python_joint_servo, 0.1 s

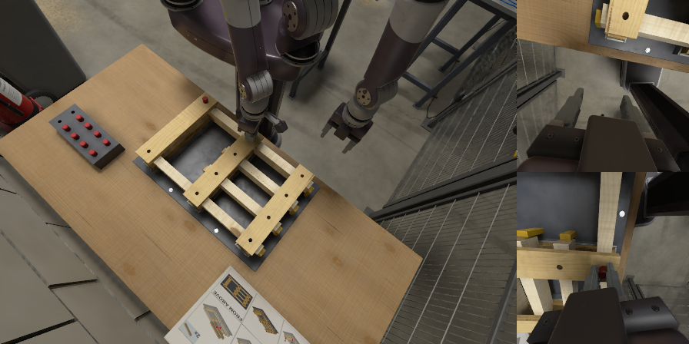R joints -59 42 16 95 0 27 145, 275 167 116, 0 0 -100, -100 -5 0, 16. L joints 59 10 34 125 0 11 -71, 188 404 156, 0 0 -100, -20 -98 0, 69. Torso joints 790. Base. Camera 616 317 768, -34 -10 -93, -46 88 7
right.servo_j([-1.024, 0.740, 0.272, 1.658, 0.004, 0.469, 2.539])
right.gripper.move(0.016)
left.servo_j([1.033, 0.177, 0.597, 2.177, -0.003, 0.191, -1.235])
left.gripper.move(0.069)
torso.move(0.790)
base.move(0.000, 0.000, 0.000)

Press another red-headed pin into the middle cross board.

right.servo_j([-1.024, 0.741, 0.273, 1.658, 0.003, 0.468, 2.538])
right.gripper.move(0.031)
left.servo_j([1.033, 0.177, 0.597, 2.177, -0.003, 0.193, -1.234])
